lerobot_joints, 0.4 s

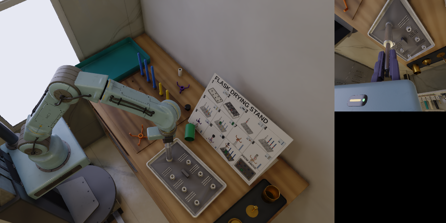R joints 30 34 -15 86 -12 72 55, 491 -350 208, 0 -1 -100, 86 -51 0, 11. Torso joints 513. Base. Camera 245 -743 1145, 29 45 -84, 80 -60 -5
{"j1.pos": 29.5, "j2.pos": 33.7, "j3.pos": -14.6, "j4.pos": 86.0, "j5.pos": -11.5, "j6.pos": 72.0, "j7.pos": 54.7, "grip.pos": 15, "t1.pos": 512.9, "forward.pos": 0.0, "left.pos": 0.0, "turn_left.pos": 0.0}

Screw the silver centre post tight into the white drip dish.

{"j1.pos": 21.8, "j2.pos": 36.1, "j3.pos": -28.8, "j4.pos": 85.5, "j5.pos": -2.8, "j6.pos": 75.3, "j7.pos": 96.7, "grip.pos": 0, "t1.pos": 512.9, "forward.pos": 0.0, "left.pos": 0.0, "turn_left.pos": 0.0}
